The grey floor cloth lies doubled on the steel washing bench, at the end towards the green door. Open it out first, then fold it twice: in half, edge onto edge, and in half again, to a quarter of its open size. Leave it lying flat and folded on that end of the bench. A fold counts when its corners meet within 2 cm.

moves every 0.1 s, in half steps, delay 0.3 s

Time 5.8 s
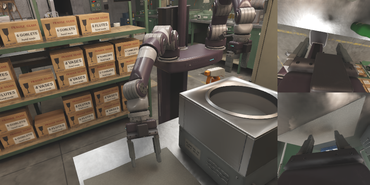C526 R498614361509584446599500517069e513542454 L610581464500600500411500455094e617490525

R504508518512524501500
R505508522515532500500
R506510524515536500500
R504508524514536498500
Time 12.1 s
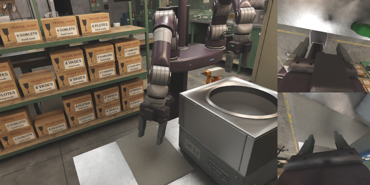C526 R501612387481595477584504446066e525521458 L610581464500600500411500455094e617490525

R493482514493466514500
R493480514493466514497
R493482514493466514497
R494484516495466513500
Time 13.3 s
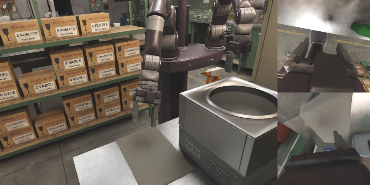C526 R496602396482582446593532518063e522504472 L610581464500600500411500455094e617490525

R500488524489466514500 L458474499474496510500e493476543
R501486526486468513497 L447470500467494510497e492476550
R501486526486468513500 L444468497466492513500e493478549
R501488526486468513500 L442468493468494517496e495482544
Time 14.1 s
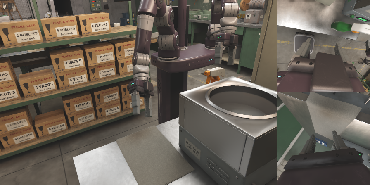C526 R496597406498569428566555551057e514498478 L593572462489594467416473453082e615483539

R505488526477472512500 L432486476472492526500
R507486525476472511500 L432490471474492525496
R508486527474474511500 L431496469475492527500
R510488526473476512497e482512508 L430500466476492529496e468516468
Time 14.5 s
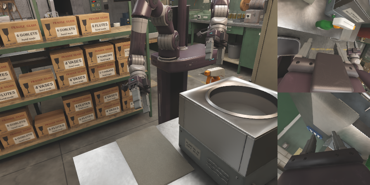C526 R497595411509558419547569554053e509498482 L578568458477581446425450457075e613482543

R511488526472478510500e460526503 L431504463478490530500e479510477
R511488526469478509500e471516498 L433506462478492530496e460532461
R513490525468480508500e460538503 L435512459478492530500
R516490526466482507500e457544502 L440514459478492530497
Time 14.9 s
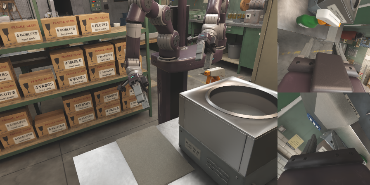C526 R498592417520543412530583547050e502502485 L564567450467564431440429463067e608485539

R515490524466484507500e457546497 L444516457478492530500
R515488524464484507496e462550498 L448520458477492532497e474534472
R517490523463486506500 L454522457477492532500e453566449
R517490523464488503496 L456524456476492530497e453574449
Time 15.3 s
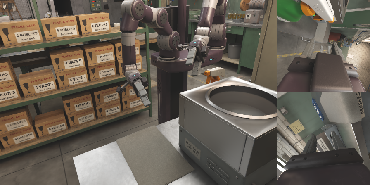C526 R501590422531522408519594529050e493509485 L549570441460545420459413472060e599493530

R516490521464490503500 L459524457478494530500
R516492521462492504500 L461524463478496530500
R515492519462494504500 L469518470479496527500
R513492518466496502500 L479516477481496522500
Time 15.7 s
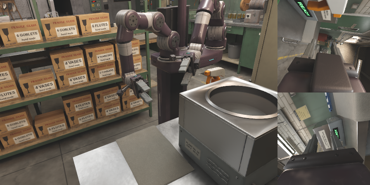C526 R504588427539499408513599504045e486519485 L539575431457521412481403486054e590507520

R508494514478498501500 L490510487488498512500
L498504496495500504497
L503498501498500501497
L503498501500500500500
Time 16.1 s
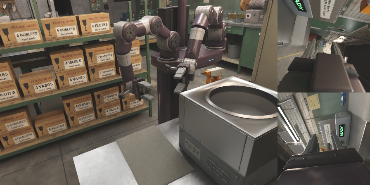C526 R507587431543477413511597480045e483531483 L533579424458501409499400499054e583523513

L501500502
hold
hold
hold
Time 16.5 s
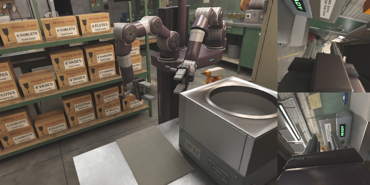C526 R507587431543476413511597478045e482533483 L533578424458500409500400500051e582525513

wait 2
R502498499 L503496503
hold
R503498501
L502498504
hold
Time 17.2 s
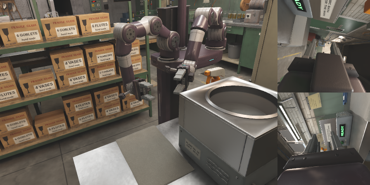C526 R507587431543476413511597478045e482533483 L533579424458500409500400500051e582525513

hold
R501506502 L501506502
R501520502e500524500 L501520502e501526502
R501534502e501538502 L501534502e501540502
R503544501e500548500 L501544502e500548500
R503552501e497556497 L501552502e497554497
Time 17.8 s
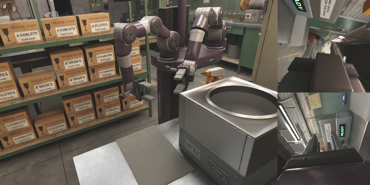C526 R507587431543476413511597478045e482533483 L533579424458500409500400500051e582525513

R501548502e497552499 L501548502e497550499
R501542502e498546501 L501542502e499546498
R502540504e498544501 L503540503e500544500
R501540502e498542501 L503540503e500544500
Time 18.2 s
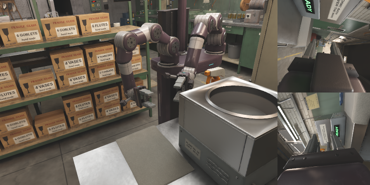C526 R507598431543476413511597478045e482544482 L533589424458500409500400500051e582535513

R501538502e500542500 L501538502e500542500
R501532502e501536502 L501532502e500538500
R501518502e502522504 L501518502e501526502
hold
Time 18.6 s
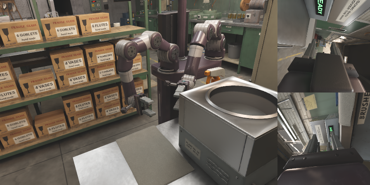C526 R507607431543476413511597478045e482553482 L533599424458500409500400500051e582545513

hold
hold
hold
hold
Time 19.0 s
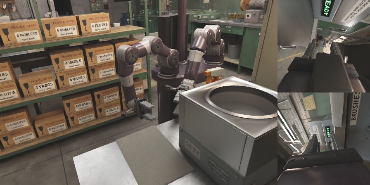C526 R507612431543476413511597478045e483558483 L533604424458500409500400500051e583550513

R503508492492498497500
R505516482486498493500
R505520478486500493500
R506520480489500494500
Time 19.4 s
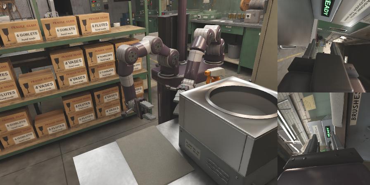C526 R507612431543476413511597478045e483558483 L533604424458500409500400500051e583550513

R509518481
R511514484
R508512488
R506512493
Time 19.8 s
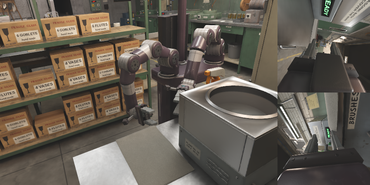C526 R508616426543465417516594469045e484568477 L533604424458500409500400500051e583550513

R503508497
hold
hold
hold
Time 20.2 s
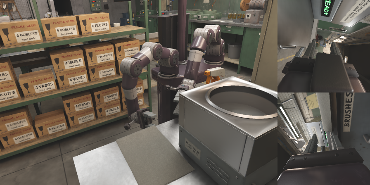C526 R510620423543464417517593469045e486572474 L533604424458500409500400500051e583550513

R496502500498500501500
R489504496
R484502494
R479498492
R479498492
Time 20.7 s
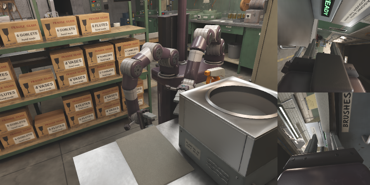C526 R509621422543464417516593468045e486573474 L533604424458500409500400500051e583550513

R483496492503502501495
R491494495511502504500
R499490498519500509495
R501488502525498513500
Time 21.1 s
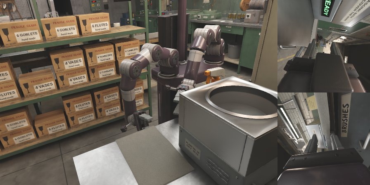C526 R505621420543464417516593468045e485574475 L533604424458500409500400500051e583550513

R501488506528500514495
R501490506526500515500
R500490504524500514495
R500492504515500509500
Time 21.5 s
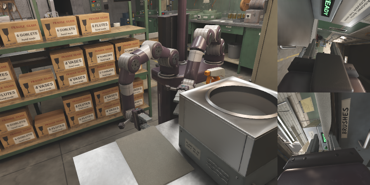C526 R504620419545478413510597480035e484565477 L533604424458500409500400500051e583550513

R501496502505498502495
hold
R501498502498500501495
hold
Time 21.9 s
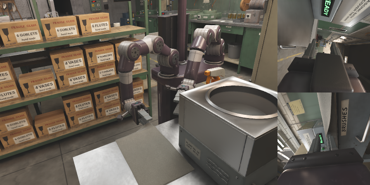C526 R503618420545496411501600497025e486553480 L533604424458500409500400500051e583550513

R501498502500500500495
hold
R501498502500500500497
hold
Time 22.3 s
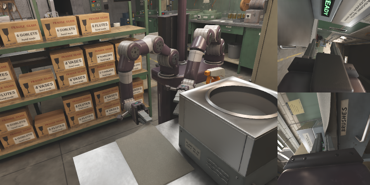C526 R503618420545496411501600497015e485553480 L533604424458500409500400500051e583550513

R501496502500500500497
hold
R503498501
hold
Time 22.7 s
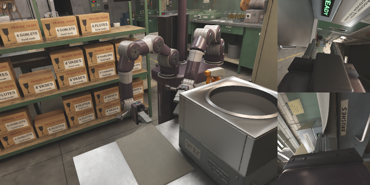C526 R503618420546497411501600497003e485553480 L533604424458500409500400500051e583550513

hold
R501498502500500500504
R501492502502500495500 L495498502500502500500
R501480497509500485500 L477498504500506500500
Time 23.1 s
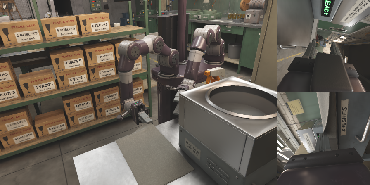C526 R503618420546497411501600497002e486553480 L533604424458500409500400500051e583550513

R499470492514500478500 L460498503500512500500
R498466490519498474500 L449498503500516500500
R498464486520498471500 L442498502500518500500
R496464482518500468500 L438498504500520500500
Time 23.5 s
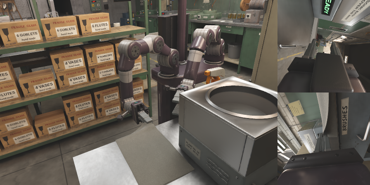C526 R503617420545497411507600500002e486551480 L530604424456500410500400500051e582550513

R493464479517500468500 L441504505500518500500
R490466478515500469500 L448516501500514500500
R489466474517500468500 L462530499500512500500
R487468471516500467500 L479544498
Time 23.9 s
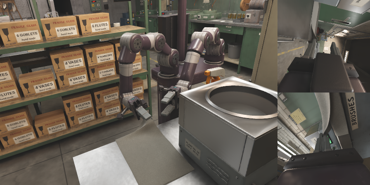C526 R502609416546500411528595515002e489543481 L518604424445500417500400500051e579555512

R484470470516502467500 L492550497
R483470468517502468500 L495554498
R483472468515500469500 L497550497
R482476471514500472500 L497542499
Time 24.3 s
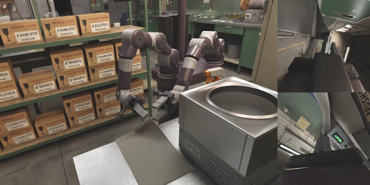C526 R500602410546500411550583526002e491539481 L509610424438500421500400500051e577564510

R487482480509500481500 L497530499
R494490492505500491500
L502502504
hold
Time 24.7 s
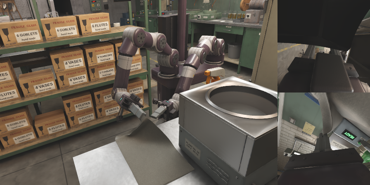C526 R496597403546500411567565535002e493537480 L508621422438500421500400500051e575575509

hold
hold
hold
L489498494
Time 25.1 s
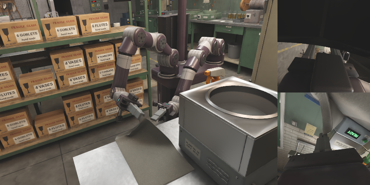C526 R495596401546500411570562536002e493537479 L508623422438500422500400500051e575577509

L476500486
L474504485
L475502487500500500494
L484494498
L492486510500500500495
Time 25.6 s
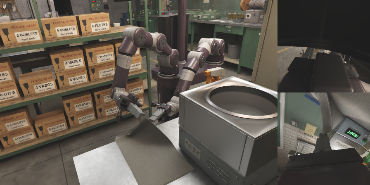C526 R495596401546500411570562536002e493537479 L505624421438500422500400500051e575580509

L497480512
L499478507500500500495
L502480499
L506482493500500500495
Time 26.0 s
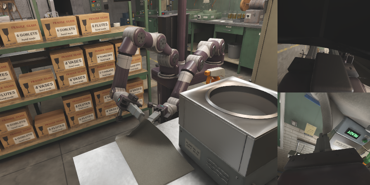C526 R495596401546500411570562536002e493537479 L501623419438500421500400500040e573584510

hold
L503494501498500501495
hold
L501496502500500500495
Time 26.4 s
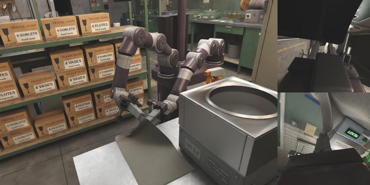C526 R495596401546500411570562536002e493537479 L501619419438501421500400500030e573580510

hold
L502496504500500500495
hold
L501498502500500500495
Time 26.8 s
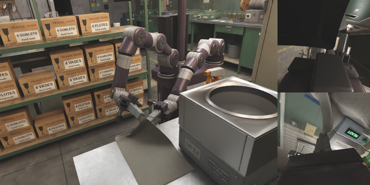C526 R495596401546500411570562536002e493537479 L501619419438500421500400500020e573580509

hold
L501496502498500501496
L502496504
L502498504500500500496
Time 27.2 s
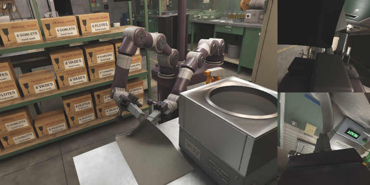C526 R495596401546500411570562536002e493537479 L501619419438500421500400500014e573580509

L502498504500500500504
hold
hold
L498496510
